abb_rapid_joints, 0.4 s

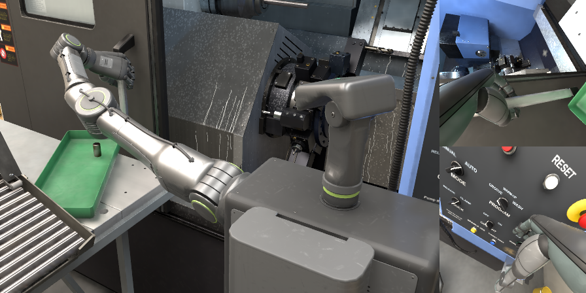R joints 49 126 135 121 -75 51, 337 -364 1290, 0 0 -100, 100 0 0, 114, tips 18 -13 147, 25 124 148, 5 125 149, -15 125 145, -33 123 122. L joints 27 95 30 124 -86 -127, 488 934 1178, 65 35 -67, -47 88 0, 12, tips 17 -40 148, 24 -79 149, 5 -61 147, -15 -67 145, -33 -69 130. Torso joints 671. Camera -669 -224 1754, 75 49 -45, 55 -84 0
T_ROB_R: MoveAbsJ [48.6,126.2,135.1,121.3,-75.2,51.0], vmax, fine, tool0;
T_ROB_R: g_MoveTo 114.2;
T_ROB_R: Set_thumb [17.7,-12.6,147.0];
T_ROB_R: Set_index [25.1,124.1,148.4];
T_ROB_R: Set_middle [4.7,124.6,149.1];
T_ROB_R: Set_ring [-14.9,125.1,144.7];
T_ROB_R: Set_little [-33.4,122.9,122.4];
T_ROB_L: MoveAbsJ [27.4,94.6,29.9,124.0,-86.5,-127.5], vmax, fine, tool0;
T_ROB_L: g_MoveTo 11.8;
T_ROB_L: Set_thumb [17.4,-40.5,147.5];
T_ROB_L: Set_index [24.4,-78.9,149.4];
T_ROB_L: Set_middle [4.7,-61.3,147.3];
T_ROB_L: Set_ring [-14.6,-66.8,144.9];
T_ROB_L: Set_little [-32.7,-69.4,130.4];
Set_torso [670.9];

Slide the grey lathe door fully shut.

T_ROB_R: MoveAbsJ [50.0,124.3,135.1,120.6,-77.3,51.9], vmax, fine, tool0;
T_ROB_L: MoveAbsJ [22.6,95.8,33.3,129.7,-86.2,-128.5], vmax, fine, tool0;
T_ROB_L: g_MoveTo 0.4;
T_ROB_L: Set_thumb [20.4,-64.7,138.6];
T_ROB_L: Set_index [24.5,-63.0,144.4];
T_ROB_L: Set_middle [4.8,-58.9,145.5];
T_ROB_L: Set_ring [-14.6,-66.7,144.9];
T_ROB_L: Set_little [-32.7,-68.4,129.4];
